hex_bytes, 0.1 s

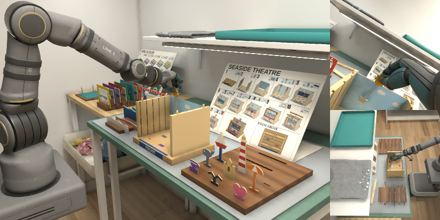R 22 236 1014, 25 82 52, 78 -48 39, 0, tips 14 41 101, 18 52 105, 3 54 105. Base. Camera 445, -1 29 96, 100 2 0

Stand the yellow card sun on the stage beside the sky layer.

8177C989D7F681F7F9FFF800800800800800800800800800800800800
